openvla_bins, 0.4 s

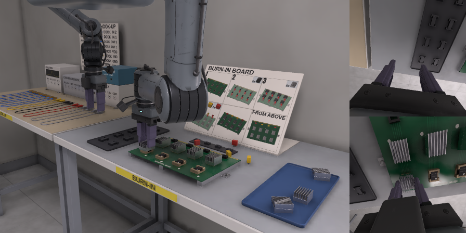R -92 83 1023, -1 96 26, 73 19 -65, 33. L -303 -38 1187, -1 97 26, 74 18 -65, 60. Base. Camera 403, 1 -96 -26

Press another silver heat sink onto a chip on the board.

128 133 130 128 128 128 1 128 128 128 128 128 128 164 128 128 128
